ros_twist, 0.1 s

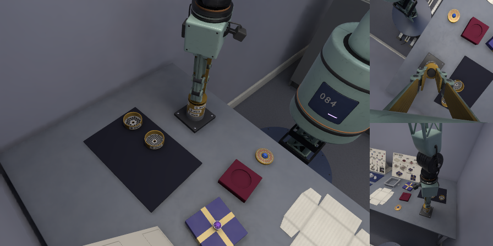R 501 -287 905, 0 0 -100, 89 46 0, 28. Camera 920 43 1422, -46 -41 -79, -73 68 7

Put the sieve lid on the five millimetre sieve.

twist: {linear: {x: 0.003, y: 0.000, z: -0.003}, angular: {x: -0.02, y: -0.02, z: -1.07}}
gripper: {position: 0.020}
